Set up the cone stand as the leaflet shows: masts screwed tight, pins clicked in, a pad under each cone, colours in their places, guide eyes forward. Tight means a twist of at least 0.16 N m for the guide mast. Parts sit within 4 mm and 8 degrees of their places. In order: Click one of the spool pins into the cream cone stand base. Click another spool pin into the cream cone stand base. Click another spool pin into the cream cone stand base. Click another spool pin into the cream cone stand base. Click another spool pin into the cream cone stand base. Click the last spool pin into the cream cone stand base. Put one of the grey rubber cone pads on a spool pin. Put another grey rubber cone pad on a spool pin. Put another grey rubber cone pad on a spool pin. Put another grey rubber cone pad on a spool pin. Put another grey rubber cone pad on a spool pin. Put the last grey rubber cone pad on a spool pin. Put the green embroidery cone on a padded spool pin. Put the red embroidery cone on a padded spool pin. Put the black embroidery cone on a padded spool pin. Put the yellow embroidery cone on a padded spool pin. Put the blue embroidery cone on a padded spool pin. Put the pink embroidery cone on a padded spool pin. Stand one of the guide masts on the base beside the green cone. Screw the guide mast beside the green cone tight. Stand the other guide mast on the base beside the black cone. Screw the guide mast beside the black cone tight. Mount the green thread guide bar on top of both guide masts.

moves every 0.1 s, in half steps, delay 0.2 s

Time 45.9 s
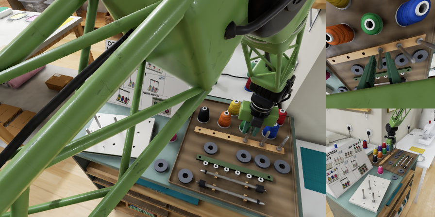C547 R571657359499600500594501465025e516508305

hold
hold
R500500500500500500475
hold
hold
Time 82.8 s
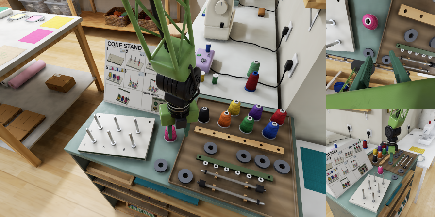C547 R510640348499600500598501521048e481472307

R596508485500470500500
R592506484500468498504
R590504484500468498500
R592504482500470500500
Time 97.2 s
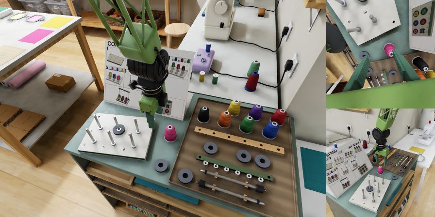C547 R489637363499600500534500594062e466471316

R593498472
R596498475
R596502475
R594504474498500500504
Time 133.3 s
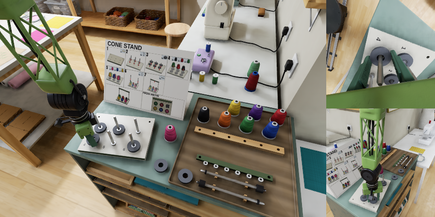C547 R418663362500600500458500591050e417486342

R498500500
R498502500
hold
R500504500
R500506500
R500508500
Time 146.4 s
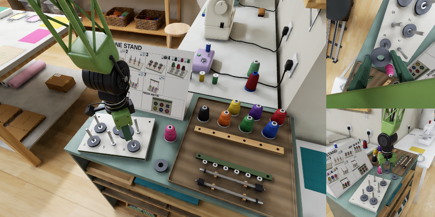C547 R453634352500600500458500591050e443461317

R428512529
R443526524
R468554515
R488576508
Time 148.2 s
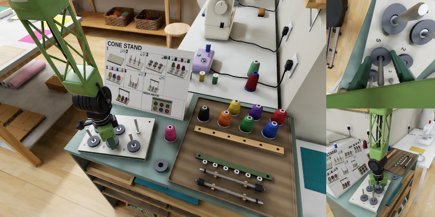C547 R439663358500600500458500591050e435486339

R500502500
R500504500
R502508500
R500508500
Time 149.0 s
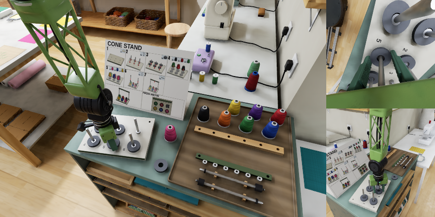C547 R439666358500600500458500591050e435488340

R500506500
R500508500
R500500500
hold
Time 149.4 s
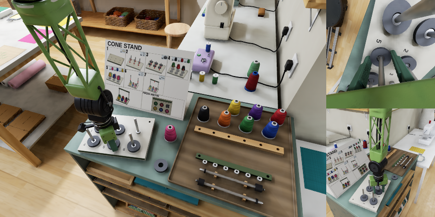C547 R439666358500600499458500591050e435489340

hold
hold
hold
hold
R500500500500500500515
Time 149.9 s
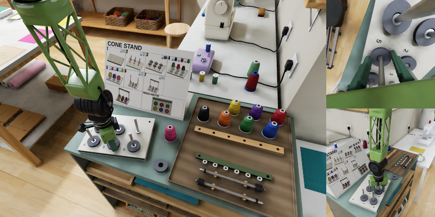C547 R439666358500600500458500591050e435489340

R500500500500500500509
hold
hold
hold
hold
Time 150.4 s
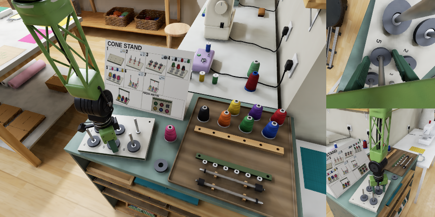C547 R439666358500600500458500591060e435489340

R500488500
R500474500
R500458498
R500448498
R500434500
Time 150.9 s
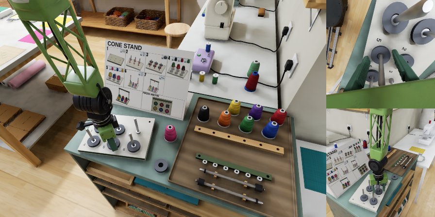C547 R439660358500600500458500591060e435484337

R502424502
R502418502
R507420497500502500504
R524440487500508500500
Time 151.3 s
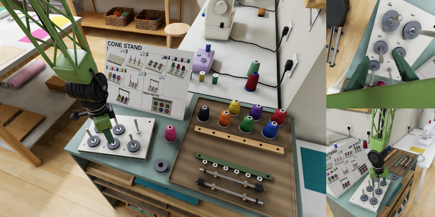C547 R439646358500600500458500591060e433471328

R546466478500516500500
R568492470500522500500
R578504464498524500500
R583506461498526500500
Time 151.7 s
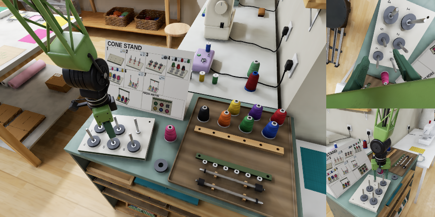C547 R448637354500600500468500595064e439464320

R583506459500528500500
R583506461500526500500
R582506463500526500500
R582508463500526500500
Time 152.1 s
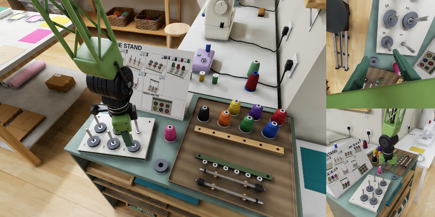C547 R466638346500600500487500599064e453464316

R581510461500526500500
R569522469500522500500
R552538477500516500500
R531562489498510498500
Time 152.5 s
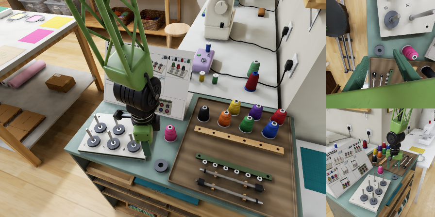C547 R482641338499600500505500600064e467467311

R515580495
R502588498500500500500
R500582498
R498572498
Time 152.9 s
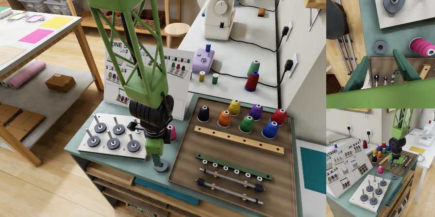C547 R487657337499600499510501600064e476480317

R496562501
R498544502
R500528500
R500514498
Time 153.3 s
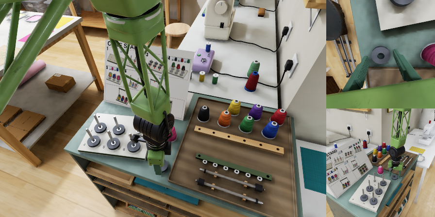C547 R486670337499600500510500600064e479492324

hold
R500500500
hold
R500500500500500500495
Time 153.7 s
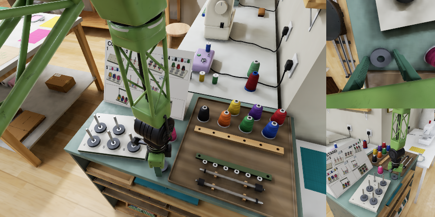C547 R486672337500600500509500600064e480494324

hold
R500500500500500500478
hold
hold
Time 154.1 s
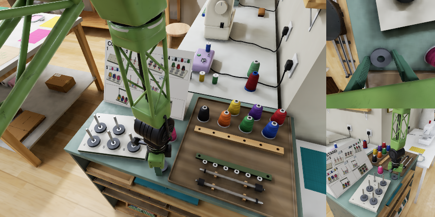C547 R486672337500600500509500600051e480494324

hold
hold
hold
R502490500
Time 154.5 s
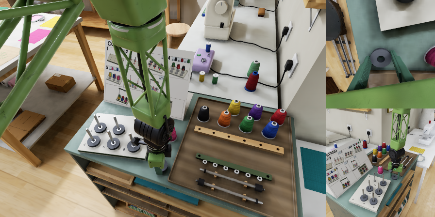C547 R486672337500600500509500600050e480494325

R502476500
R500462500
R498452500
R498438502
R498426502
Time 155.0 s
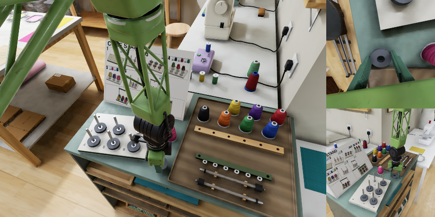C547 R486665337500600500509500600050e478487321

R498418500
R498416498
R498416502
R493424511500498500500
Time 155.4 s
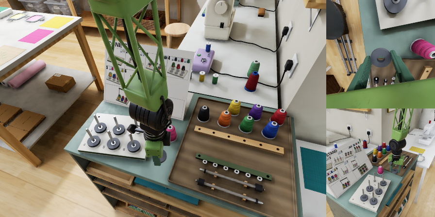C547 R486650337500600500509500600050e472472313

R481448530500488500500
R468472550500478500500
R459488564498472500500
R453494571500468500500
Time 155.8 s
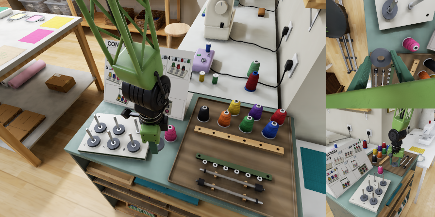C547 R482636343500600500501500600050e464463309

R451494573500468500500
R450496575500470500500
R448494576502470500500
R451496573502470500500
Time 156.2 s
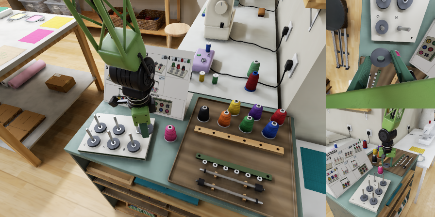C547 R473634356500600499481501598050e454465316

R460510561500474500500
R469530546500480502500
R482556527502488500500
R492576508502496500500
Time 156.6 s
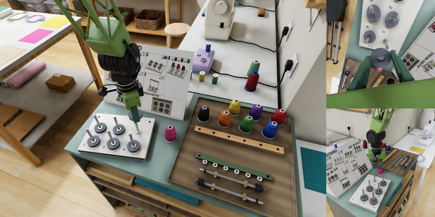C547 R463636370500600499461501592050e446470323

R498580502
R500576500
R500566500
R502554500
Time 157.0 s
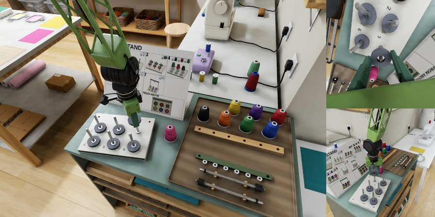C547 R462653372500600500458500591050e448482332

R502540500
R500528498
R498514500
R500504500
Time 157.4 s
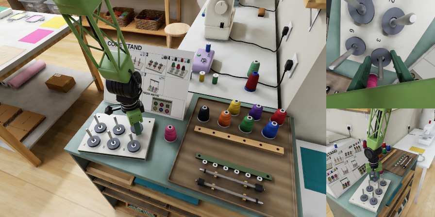C547 R462662372500600500458500591050e450490336

hold
hold
hold
R502500500
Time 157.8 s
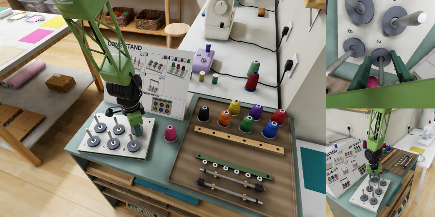C547 R462663372500600500458500591050e450490336

R504502501
hold
hold
R500504500
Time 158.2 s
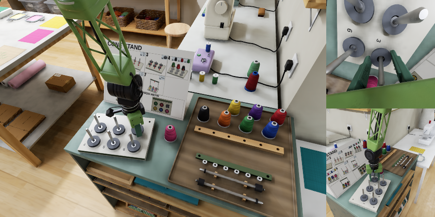C547 R462663372500600500458500591050e451490336

R500506500
R500508500
R500508500
R500510500
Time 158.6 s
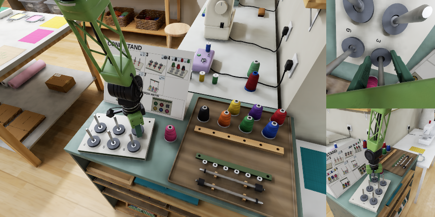C547 R462664372500600500458500591050e451491337

R500508500
R500506498
R500506498
R500508500
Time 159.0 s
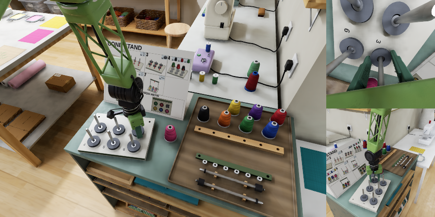C547 R462666372500600500458500591050e451493338

R500508500
R500508500
R500500500
hold
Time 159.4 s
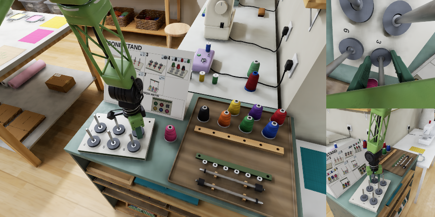C547 R462667372500600500458500591050e451493338

hold
hold
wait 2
R500500500500500500515
R500500500500500500510
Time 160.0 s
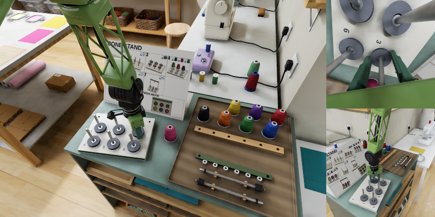C547 R462666372500600500458500591050e451493338

hold
hold
hold
hold
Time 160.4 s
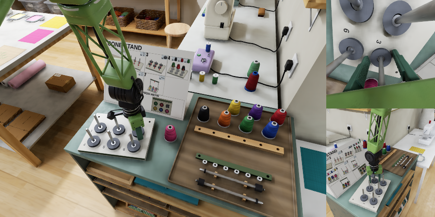C547 R462666372500600500458500591060e451493338

R500488500
R498474500
R498456500
R500446500
R502430500
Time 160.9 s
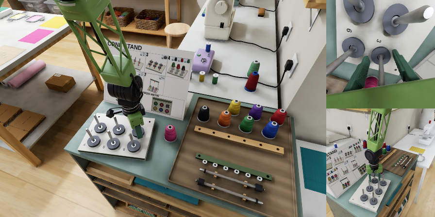C547 R462660372500600500458500591061e450489336

R500420500
R502414500
R508418500
R531438501498506500500
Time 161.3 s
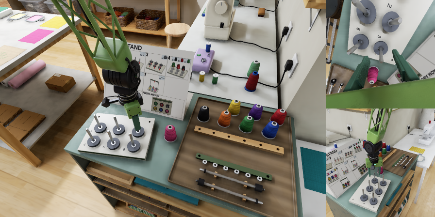C547 R462645372500600500458500591060e447476328

R555464502498512500500
R577486505500516500500
R589496504500518500500
R594502503500518500500
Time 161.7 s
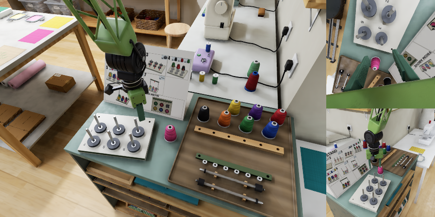C547 R473636372500600500465500594060e453471322

R592506502500518500504
R592508501500518500500
R594508501500520500500
R596508503500520500497
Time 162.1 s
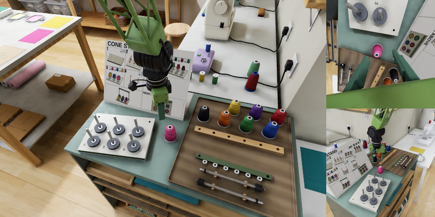C547 R495637373499600499480500598064e465475319

R593504505500518498500
R593504505500518498500
R594504503500518500500
R596504503500518500500
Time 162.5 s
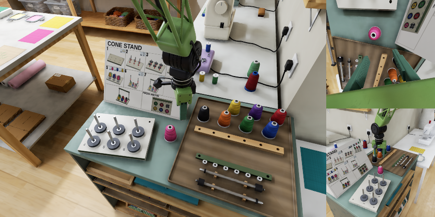C547 R515638374500600499494501600062e477481317

R594504503500518498500
R593504505500520498500
R591504504500520500504
R594506503502518500500
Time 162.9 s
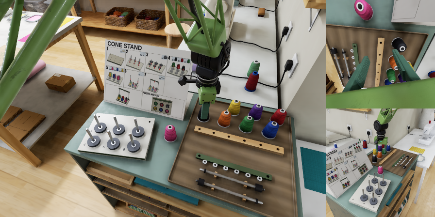C547 R536638375500600499508501600062e489487314

R596506503502518498500
R596504503500518498500
R595502505500518500500
R593502507500518500500
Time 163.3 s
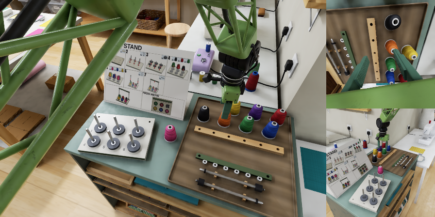C547 R556639376499600500521500598066e500496312

R589506504500518498503
R573522502500516498503
R557540503500512498495
R531562501500506500500
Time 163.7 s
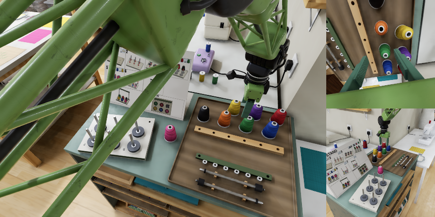C547 R572641377499600500532501595069e510507310

R510576500
R498576500500500498506
R498564500
R498546502
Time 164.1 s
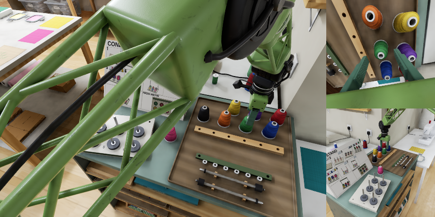C547 R576656377499600499535501594069e514519312

R500534500
R500516500
R500504500
hold
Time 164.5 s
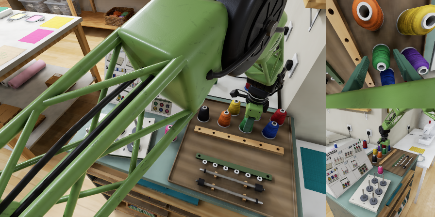C547 R576663377500600500535500594065e515524313

hold
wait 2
R502500500500500500490
R502500500500500500473
R502500500
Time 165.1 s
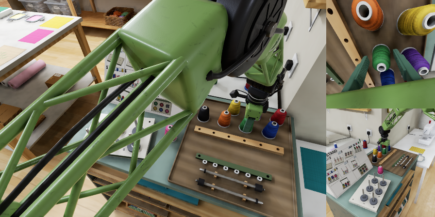C547 R576663377500600500535500594065e515525313

hold
hold
hold
hold
hold
